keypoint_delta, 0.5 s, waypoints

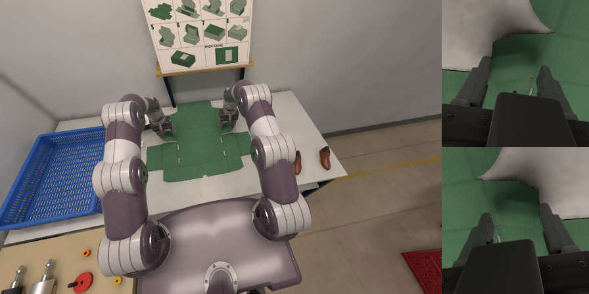R 34 708 599, -7 100 4, 98 6 20, 63. L -292 707 535, 5 100 6, 98 -6 19, 63. Base. Head -11 57. Camera 750, 0 84 54, 100 0 0

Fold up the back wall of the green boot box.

R507510502499499500490502498 L493510499499498500508501502 B500500500
